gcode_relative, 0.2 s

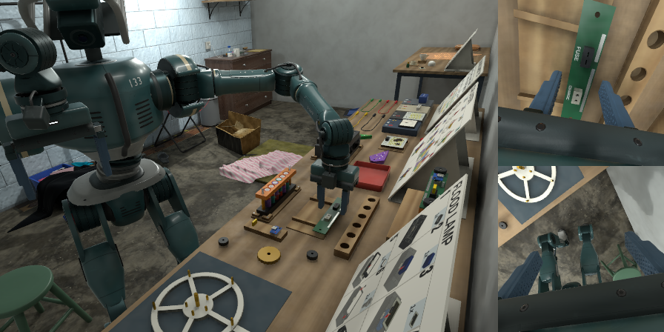R 379 -161 1082, 0 0 -100, 0 -100 0, 110. L 491 394 841, 0 0 -100, 94 34 0, 51. Base. Camera 969 -195 1328, -74 51 -44, 59 80 -6

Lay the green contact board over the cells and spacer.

T2 G91 G1 X0.1 Y-0.6 Z-2.1
